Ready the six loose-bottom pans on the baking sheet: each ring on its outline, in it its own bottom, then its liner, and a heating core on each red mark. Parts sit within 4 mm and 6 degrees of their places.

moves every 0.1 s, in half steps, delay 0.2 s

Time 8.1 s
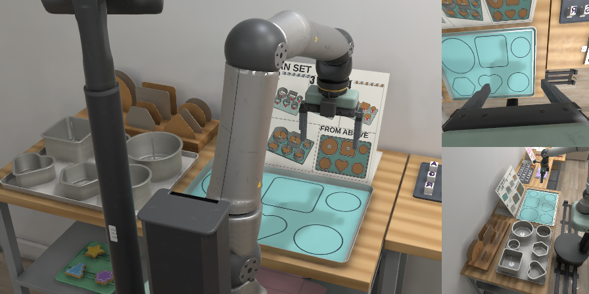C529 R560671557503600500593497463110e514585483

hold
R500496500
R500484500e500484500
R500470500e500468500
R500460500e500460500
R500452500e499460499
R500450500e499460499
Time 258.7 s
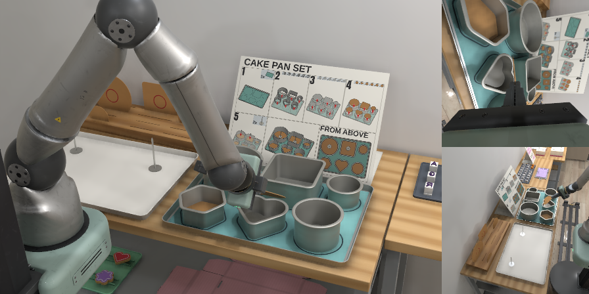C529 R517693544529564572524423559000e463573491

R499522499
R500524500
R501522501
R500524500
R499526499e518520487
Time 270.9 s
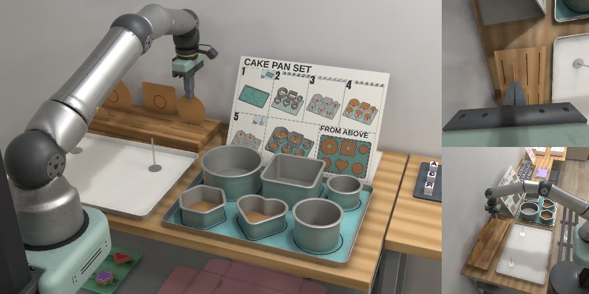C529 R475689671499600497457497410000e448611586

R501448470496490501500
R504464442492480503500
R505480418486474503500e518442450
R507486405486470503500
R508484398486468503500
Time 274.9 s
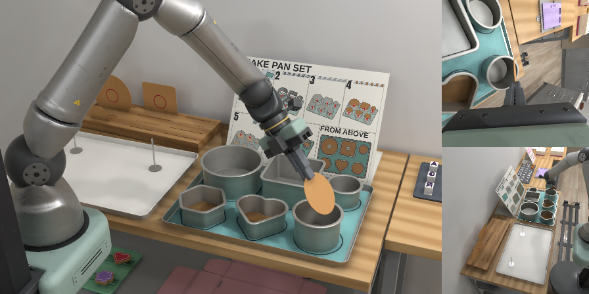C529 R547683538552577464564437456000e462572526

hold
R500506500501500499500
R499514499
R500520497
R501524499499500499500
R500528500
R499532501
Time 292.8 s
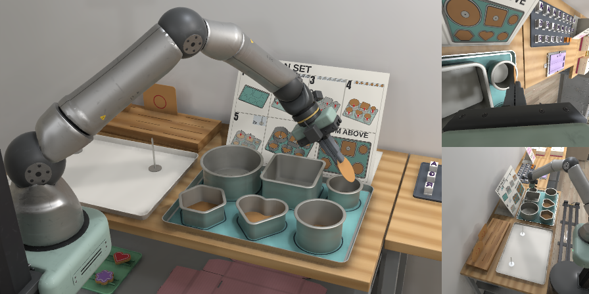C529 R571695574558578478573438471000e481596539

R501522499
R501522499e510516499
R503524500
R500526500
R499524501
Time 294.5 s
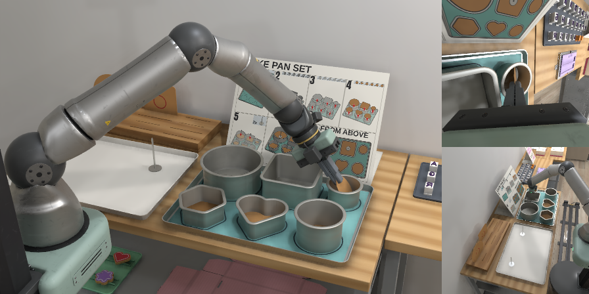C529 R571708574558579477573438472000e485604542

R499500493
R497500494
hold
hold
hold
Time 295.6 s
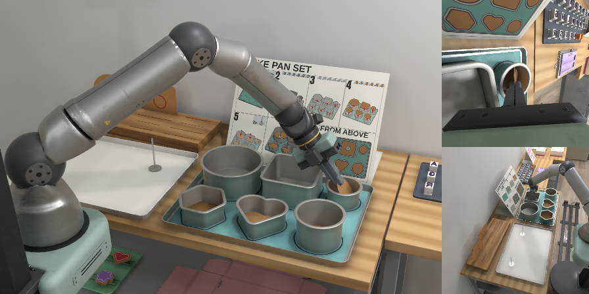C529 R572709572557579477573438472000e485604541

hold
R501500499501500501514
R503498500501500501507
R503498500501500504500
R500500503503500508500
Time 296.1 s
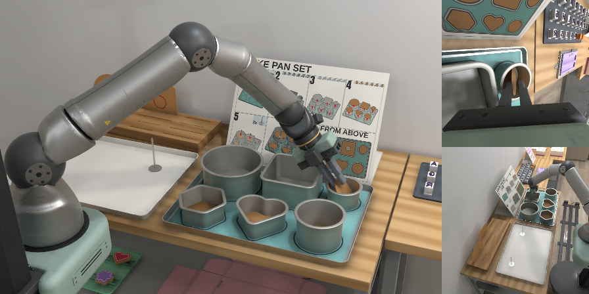C529 R572709572557579478574439471004e485604541

R500500500506500514500
R499502499507500518504
R500502500509500520500
R499502501510500521500
R497500503509500520500
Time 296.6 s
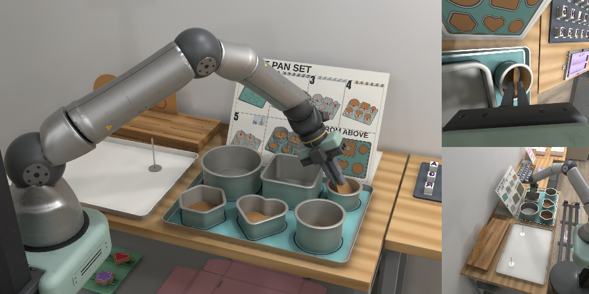C529 R572709572544588483582453468007e489606534

R497498503506500514500
R494490503504500507500
R492482503501500504500
R493476501
R494476503501500501505
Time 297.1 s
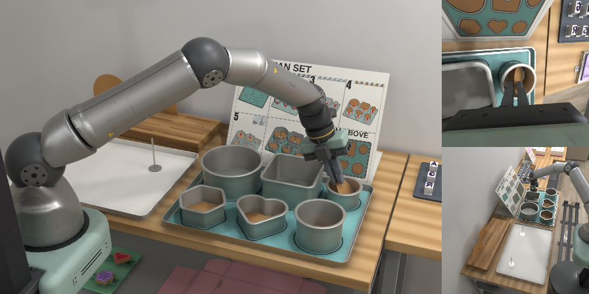C529 R570706573535593487586463466007e491608529

R494468500501500504500
R493460499503500508504
R496458501504500510500e501492479
R497460503504500510500
R497472503503500508500
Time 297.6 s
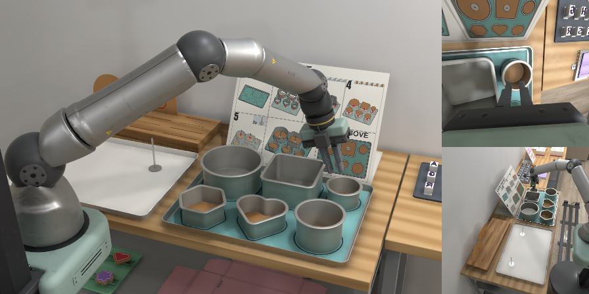C529 R568696573529595489589469465016e489604526

R499480504
hold
R500498500501500501505
hold
R500500500500500500497
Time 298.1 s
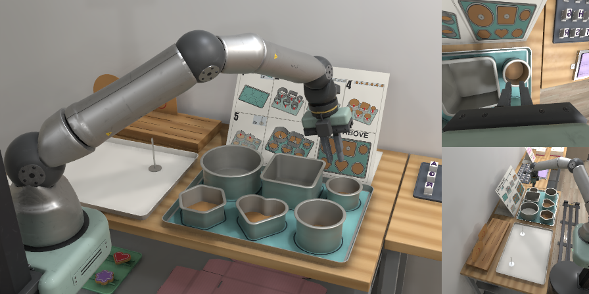C529 R568693574526596491589473465021e489603525

hold
hold
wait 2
R490498504500504500500
R473496510501510501500
R452490517503516503500
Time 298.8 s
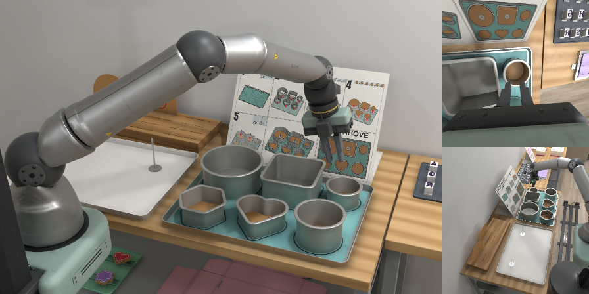C529 R568693574526596490589473464018e489603525

R435484526504520504500
R417484536503524506500
R405486541504526507500e469460514
R403488541504528507500
R404488537504530507500
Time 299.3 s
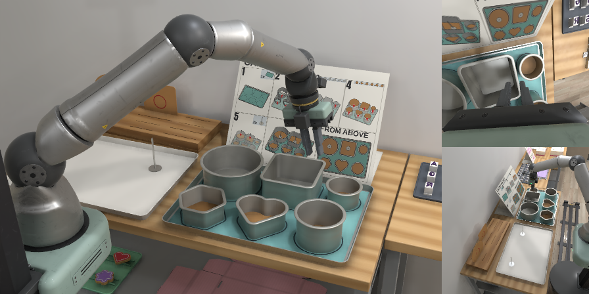C529 R551689581521597489582477448018e482592528

R405486536504530507500
R407480532506528506500e466466506
R407482537507528507500
R410488546506530508500
R414494553506530506500
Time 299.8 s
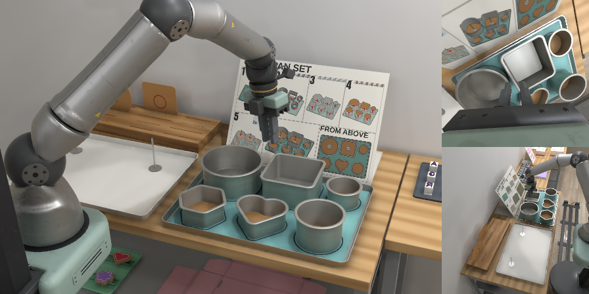C529 R524685591512599490565484426018e471582531

R418496554507530504500
R420490556507530504500
R421486560507528504500e476488524
R425486567507528504500
R431490572508530503500
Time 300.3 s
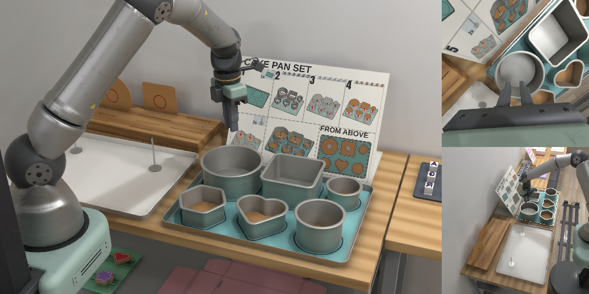C529 R501683606505600493541492409018e463577539

R432492577507528501500
R434492575507528501500
R435492577508530503500
R437490575510530501500e478508537
R435490574508528500500
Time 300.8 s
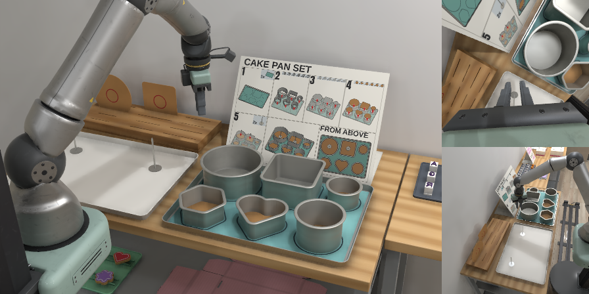C529 R481680626502600499514499401018e455578550

R435490574508528500500
R437492581507526501500
R442496584507526501500
R450500585507524499500
R455498585507522499500
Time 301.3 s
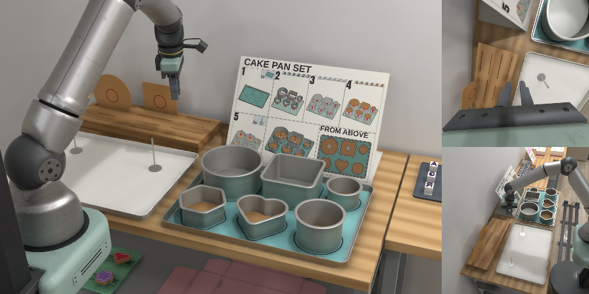C529 R463677648502600506487506401018e447581563

R464498588507522499500e480542557
R471500592506520500500
R475506593506518500500
R476512592506516497500
R482520586506514497500
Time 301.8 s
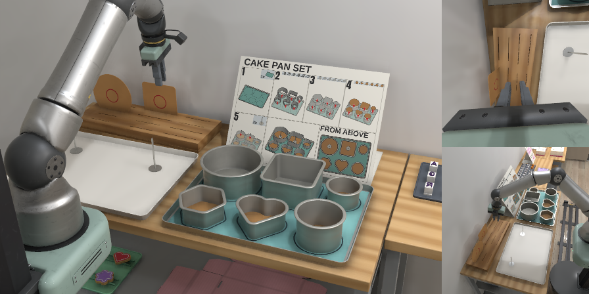C529 R453677672504599511466511407018e440595580

R485530578504510499500
R492538557501506499500
R496540541
R500534525
R503530514
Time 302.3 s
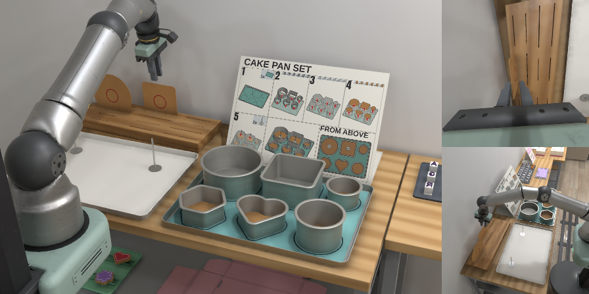C529 R448685692507599512457514411018e432619595

R503524506
R503524503
R501522501
R499516501
R499508501
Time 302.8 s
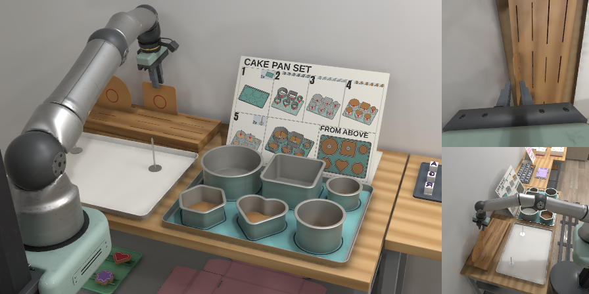C529 R449693695507599513457514411018e431625597

hold
hold
hold
R499502499500500500494
R499502496500500500482
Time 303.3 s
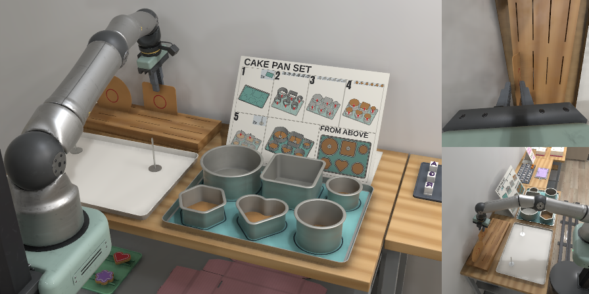C529 R449694695507599513457515411018e431625597

R500500497
hold
hold
hold
hold
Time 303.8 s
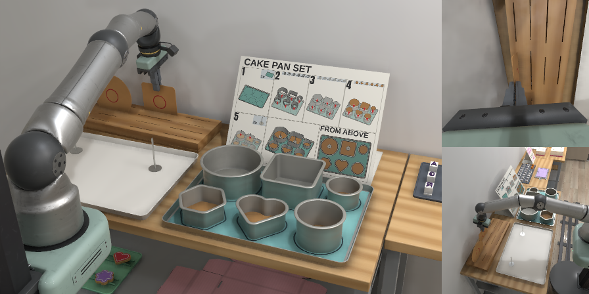C529 R448694694506599511457513411002e431625597

R504490507
R504480507
R506472508
R504468507
R504468507
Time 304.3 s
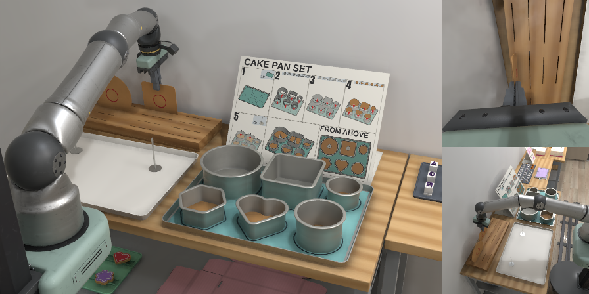C529 R448692694506599511457512410001e431625597

R501466504
R500464497
R499466487
R498456476
R498448467
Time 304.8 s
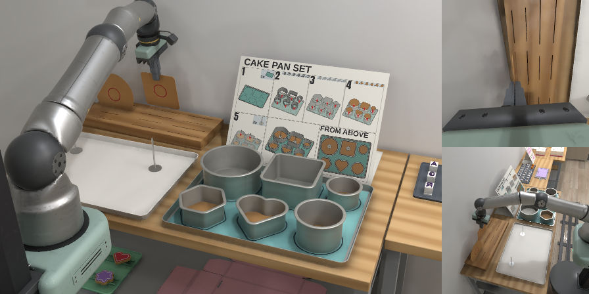C529 R448682693507599513457515411000e431618595

R503450458497494500500
R510458448493488501500e527444462
R518468433487482504500
R525478418483474506500
R528482409482470504500
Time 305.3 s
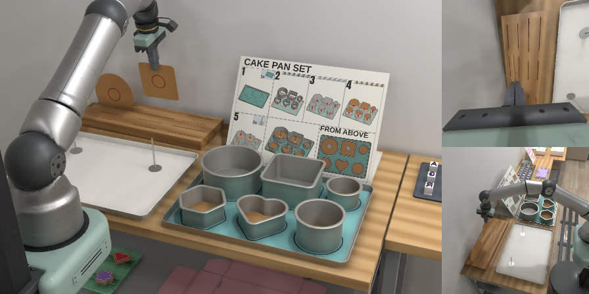C529 R451671680505600509465510407000e437600585

R533482406482470504500
R535482411480470503500
R535486416479470502500
R536492423479470499500
R541496428479468499500
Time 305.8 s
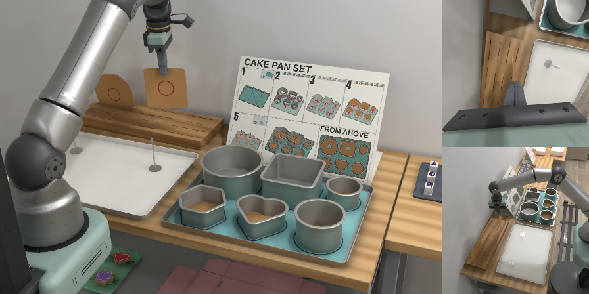C529 R460666654503599490496490401000e444588572

R542498432479468496500
R544502436480470494500
R548502440480470494500e515492482
R551500440480470494500
R549502442482472493500
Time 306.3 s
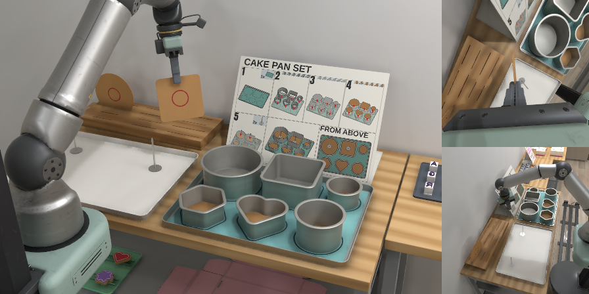C529 R473666636513596474524472407000e448584565

R546500442480470492500
R546498442480470492500
R546498442482470493500
R549500442483470492500
R555504445482472490500e508488477
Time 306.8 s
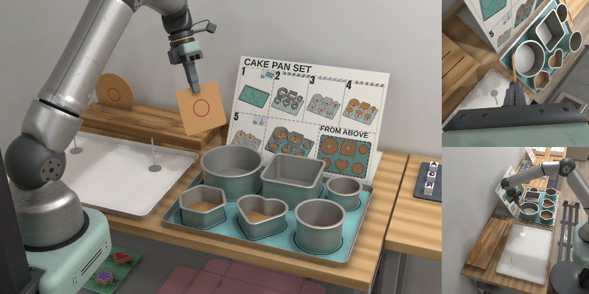C529 R486666620529589464547454424000e449579559

R561504445482470490500
R566504442484470490500
R572506442486470489500
R582508443486470486500
R587510443489472486500
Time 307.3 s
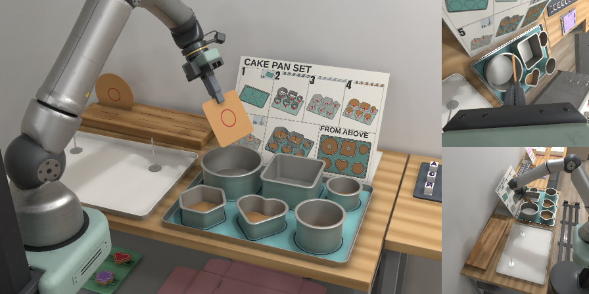C529 R502668605546580461559440446000e450575552

R587508446490474487500e515494473
R580508450490476487500
R572512456493478487500
R559514466494482489500
R552516473494486492500
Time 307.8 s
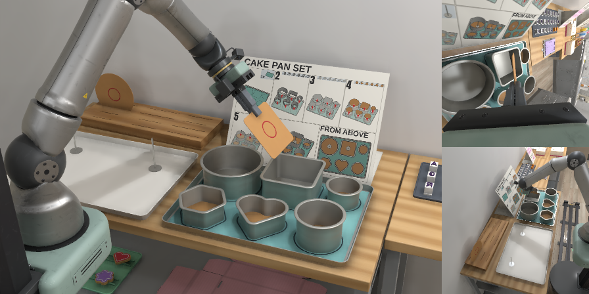C529 R525671591564569468561428467000e453574546

R544522479497490494500
R537526483499494496500
R528532491499496499500e525520503
R521538496
R514532494
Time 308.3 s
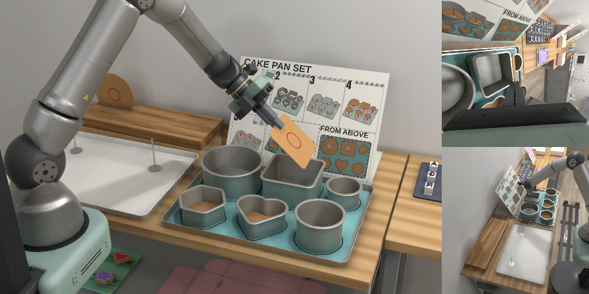C529 R537677586570565471560424475000e458577546

R507520496
R503510497
hold
hold
hold
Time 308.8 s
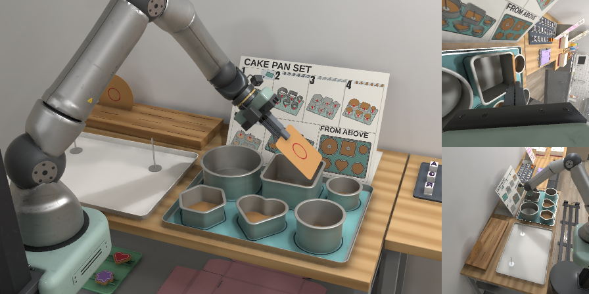C529 R539683585570565471560424475000e461580547

R499504499
R496512496499500499500
R497518497
R499520499
R499522499
R499524499
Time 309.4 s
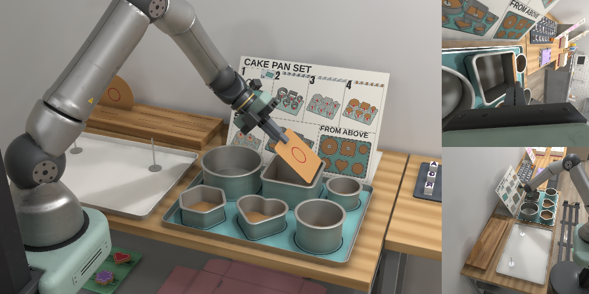C529 R538687584570565471560424476000e462582549

R500526500
R500526500
R500526500
R499528499
R499528499
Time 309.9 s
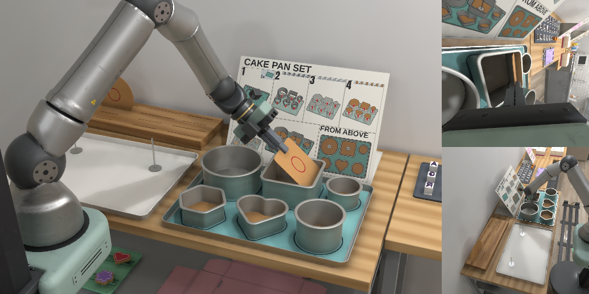C529 R538694584570565471560424476000e464585551

R499528499
R500526500e514518506
R499524501
R499522501
R499518501
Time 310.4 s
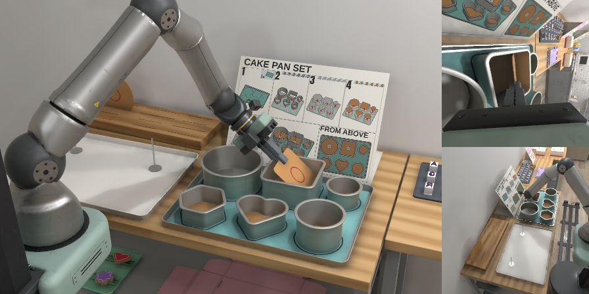C529 R538701584570565471560424476000e467590554

R499510499
hold
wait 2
R503500500
R504500499
R506500497
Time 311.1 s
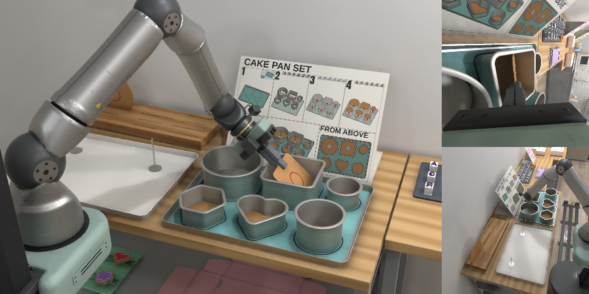C529 R538703584570565471560424476000e468591555

R504500499
hold
R500500500
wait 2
R501498499500500500514
R501496499500500500507
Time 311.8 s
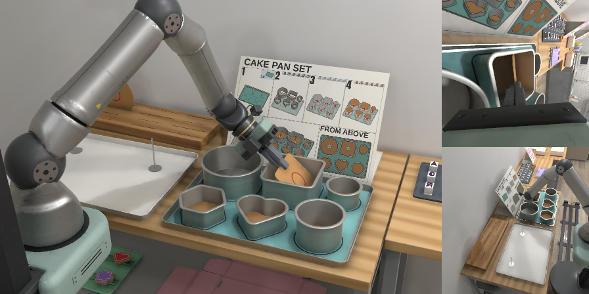C529 R539703583570565471560424476000e468591555

R501498499503500503500
R501502501504500510500
R500504500506500517500
R497502500510500521504
R497500503511500523500
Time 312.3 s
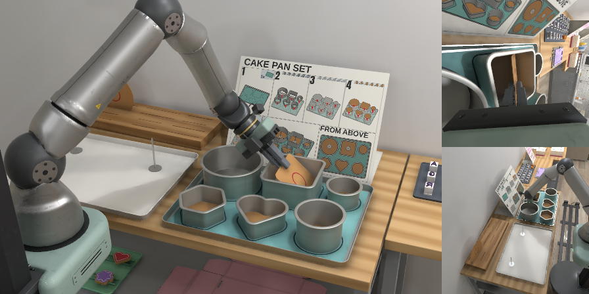C529 R539703583566570473565429474005e469590552

R499500501510500524500
R499502501509500523500
R499500501507500516500
R493492504503500508500
R490482507501500504500
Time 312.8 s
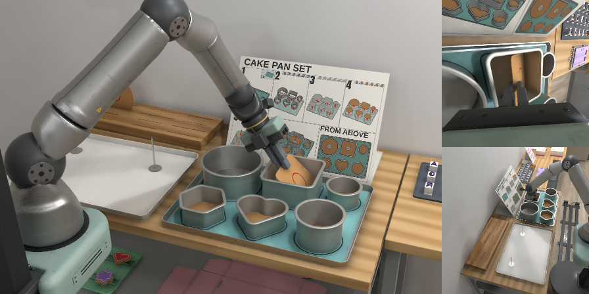C529 R538703584550584480578446468007e473589543

R489476506
R489476503501500501504
R490472504503500506500
R490466504504500510507
R490458501504500513500e498482465
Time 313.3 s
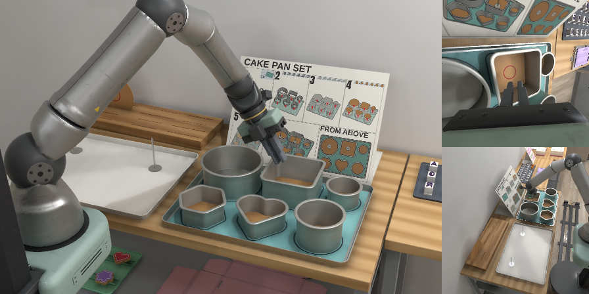C529 R535697585547586481580449467011e471585540

R489456503506500514500
R492464503506500511500
R494476503503500508500
R497490503
R500498500500500500505
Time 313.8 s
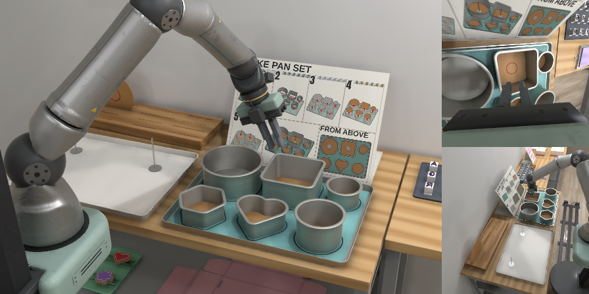C529 R533687586537592485585460465016e470581533

hold
R500500500500500500497
hold
hold
hold
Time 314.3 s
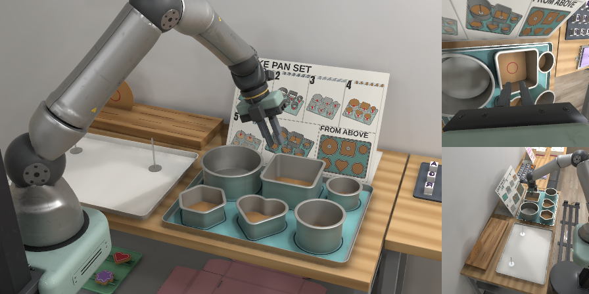C529 R533687586537592485585460465018e470581533

hold
R490498504499504501500
R479498510499510504500
R468496521499516507500
R455494529497522508500
R444492537497528511500
R435492543499530513500
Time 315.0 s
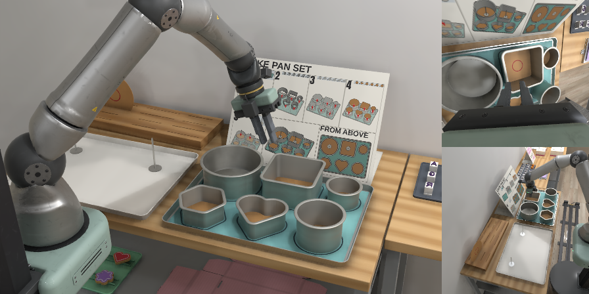C529 R524685591529593479581464454018e469581537

R434490544497532514500e499512530
R432488543497532514500
R432490543497532514500
R434492541497532514500
R434494544497532514500
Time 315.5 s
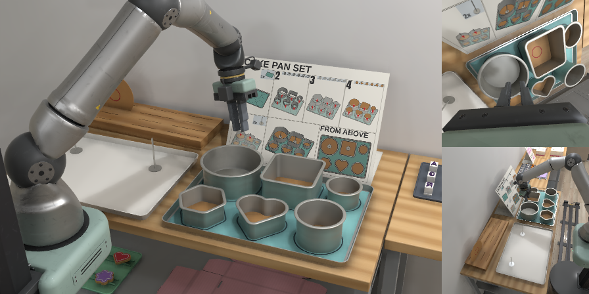C529 R507683602511595471569472433018e467584545

R432494546497532514500e500520528
R430494551499532513500
R428494556499532513500
R424494563500532514500
R425494567503532514500
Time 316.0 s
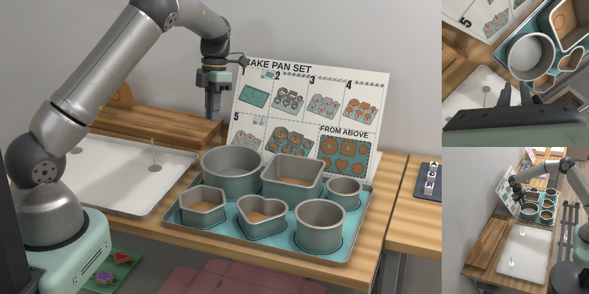C529 R485681617487594469546478414018e465589555

R428494570503532514500e496524533
R432494574503530514500
R437496578506530511500
R435498580507530510500
R434500578507528510500
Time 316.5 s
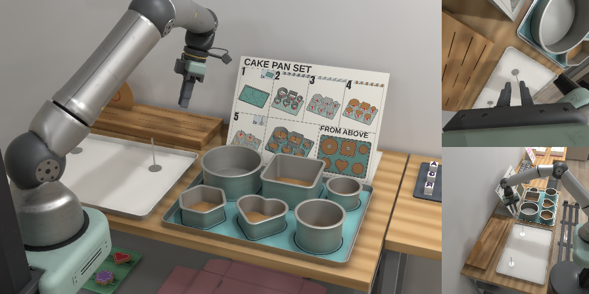C529 R468679636470593478523484404018e463595564

R435502580507528510500e490528530
R435502580507528510500
R435500580509528511500
R435500580509528511500
R435498580507528510500
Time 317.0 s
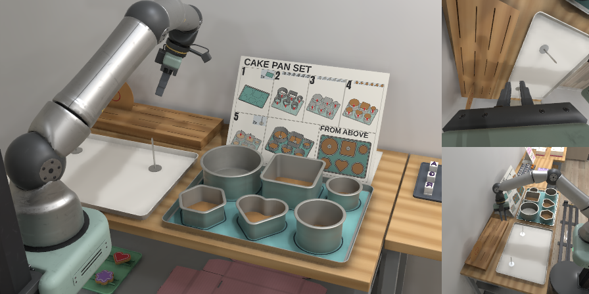C529 R448679660456590495494492400018e458602574

R437498581507528510500
R438498582509528508500
R440498581509528508500
R441498579509528508500
R448506578507524507500
